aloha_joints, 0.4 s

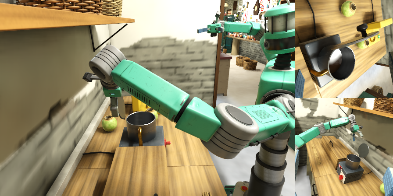R joints 148 46 58 100 27 -51 103, 413 -97 1404, -9 99 -7, 100 9 -1, 116. L joints 139 73 66 68 127 88 35, 515 593 1223, 47 -50 -73, 39 -62 68, 116. Torso joints 289. Base. Camera 42 1036 1476, 56 -74 -38, -81 -58 -6
[2.423, 1.277, 1.156, 1.182, 2.224, 1.537, 0.615, 1.00, 2.577, 0.811, 1.009, 1.753, 0.477, -0.894, 1.791, 1.00, 0.289, 0.000, 0.000, 0.000]

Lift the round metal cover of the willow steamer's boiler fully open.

[2.626, 1.513, 1.185, 1.742, 1.882, 1.568, 0.898, 1.00, 2.575, 0.811, 1.007, 1.750, 0.476, -0.897, 1.791, 1.00, 0.289, 0.000, 0.000, 0.001]
